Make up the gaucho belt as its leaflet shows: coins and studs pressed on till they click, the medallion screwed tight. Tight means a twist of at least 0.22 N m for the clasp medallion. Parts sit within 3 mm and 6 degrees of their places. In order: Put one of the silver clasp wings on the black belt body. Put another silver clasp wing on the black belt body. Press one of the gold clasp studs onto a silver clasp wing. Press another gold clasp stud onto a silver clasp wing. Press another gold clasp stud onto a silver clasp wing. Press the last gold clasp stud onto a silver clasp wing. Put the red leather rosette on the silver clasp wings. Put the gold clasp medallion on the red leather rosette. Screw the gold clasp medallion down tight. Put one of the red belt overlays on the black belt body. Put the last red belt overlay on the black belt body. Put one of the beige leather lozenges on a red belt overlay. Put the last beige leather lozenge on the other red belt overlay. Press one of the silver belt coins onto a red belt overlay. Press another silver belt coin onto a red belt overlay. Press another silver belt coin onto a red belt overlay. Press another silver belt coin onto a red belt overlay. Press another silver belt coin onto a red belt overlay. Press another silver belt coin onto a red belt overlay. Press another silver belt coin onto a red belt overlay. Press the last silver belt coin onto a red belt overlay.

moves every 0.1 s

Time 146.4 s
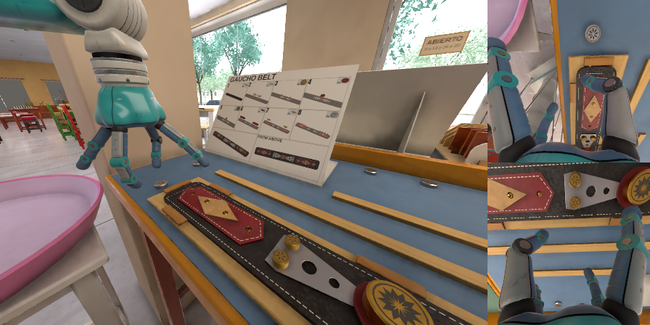C522 R567529267500600500495500600080t500453626i590500614m500546626r413500616e634480242 L458529309500600500494500600054t500534623i597500608m500466623r404500608e387470296

Ri483500509m500527497r514500507
Rt500486496r507500502
Rt500495498r501500499
R500499500m500502499
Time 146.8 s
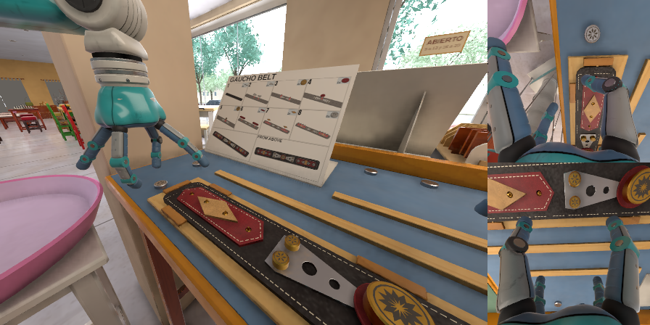C522 R567529267500600500495500600126t500427623i573500623m500572624r429500624e634480242 L458529309500600500494500600054t500534623i597500608m500466623r404500608e387470296

R500499500t500503500i496500500m500498499r501500498
R501499508t500513500i488500500m500489499r510500499 L498498507
R504500519i487500500m500489500r512500500 L495498517
R508502533t500511500i488500500m500489500r512500500 L491498529
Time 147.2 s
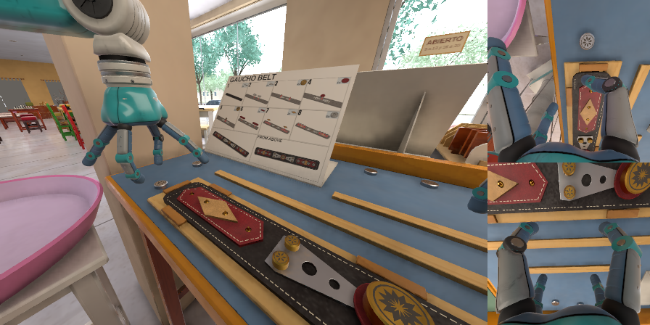C522 R567529271500600500495500600113t500437623i563500623m500564623r437500623e634480243 L457529313500600500494500600054t500534623i597500608m500466623r404500608e386470296

R511503543500499500500t500507500i488500500m500488500r511500500 L488499538
R512502548t500506500i487500500m500488500r511500500 L486498544
R511500548i487500500m500489500r512500500 L485498545
R511500550501499500500t500505500i488500500m500488500r511500500 L487497538
